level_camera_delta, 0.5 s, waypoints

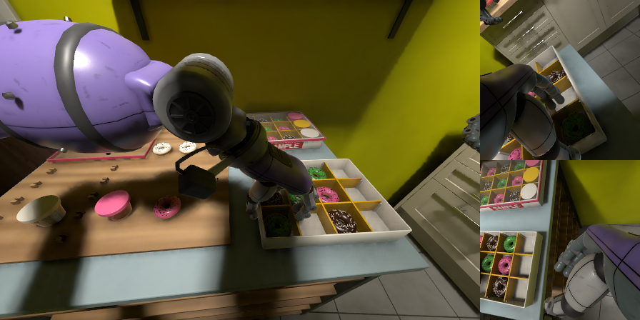R 420 140 219, -65 61 -46, -2 59 81, 39, tips 15 20 124, 21 74 125, 4 74 125, -12 75 122. L 65 252 155, 0 100 1, -100 0 -6, 65, tips 15 -7 124, 24 -87 125, 6 -86 125, -10 -40 66. Base. Camera 321, 0 65 76, 100 0 0

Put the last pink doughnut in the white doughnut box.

R499500500t500500500i500500500m500500500 L359494527499498500502t500501500i500498500m500498500r500500499 B500500500
